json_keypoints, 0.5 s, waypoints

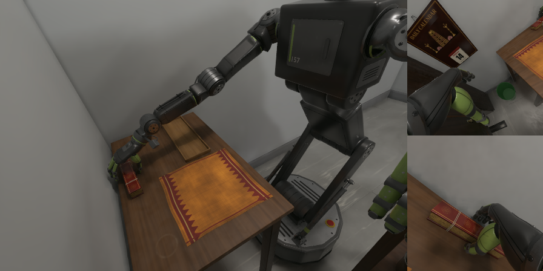R 756 -207 25, 26 2 -97, 96 7 26, 67, tips 15 6 124, 21 88 125, 4 88 125, -12 88 122, -27 89 109. L 393 390 328, 0 0 -100, -100 0 0, 96, tips 15 12 123, 21 -106 124, 4 -106 125, -13 -107 122, -28 -104 102. Base. Camera 655 413 549, -29 -75 -60, -88 46 -14
{"right": {"points": [725.0, -208.7, 141.1, 714.0, -209.8, 13.9, 798.1, -203.9, 36.6], "thumb": [15.2, 5.6, 124.1], "index": [21.0, 87.6, 125.4], "middle": [4.2, 88.1, 125.1], "ring": [-12.4, 88.4, 121.8], "little": [-27.5, 88.7, 109.4]}, "left": {"points": [392.9, 389.9, 448.4, 334.6, 389.7, 328.5, 450.6, 389.7, 328.3], "thumb": [15.0, 12.0, 123.1], "index": [21.1, -105.6, 124.2], "middle": [4.0, -106.2, 125.3], "ring": [-12.6, -106.9, 121.5], "little": [-28.2, -104.4, 102.2]}, "base": [0.0, 0.0, 0.000]}

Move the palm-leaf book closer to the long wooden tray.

{"right": {"points": [724.7, -208.6, 139.6, 722.1, -209.1, 14.6, 789.9, -204.3, 33.0], "thumb": [15.3, 14.7, 124.1], "index": [20.9, 78.5, 125.4], "middle": [4.2, 79.0, 125.1], "ring": [-12.4, 79.2, 121.8], "little": [-27.5, 85.7, 109.4]}, "left": {"points": [393.0, 390.0, 448.4, 334.8, 389.7, 328.5, 450.8, 389.7, 328.3]}, "base": [-0.1, -0.2, 0.000]}
